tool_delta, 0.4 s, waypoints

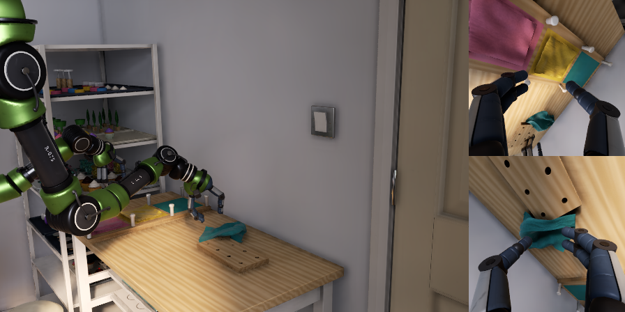R -91 497 1426, 30 94 18, -95 31 -7, 47, tips 0 -32 146, 12 31 147, -12 31 147. L -430 431 1602, 25 92 29, 44 -38 82, 60, tips 0 39 145, 12 -38 147, -12 -37 147. Base. Camera 1383, -1 21 98, 100 3 0

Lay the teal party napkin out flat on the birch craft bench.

R413516538506510555501t500500500i500500500m500500500 L500500500500500500501t500500500i500499500m500500500 B500500500
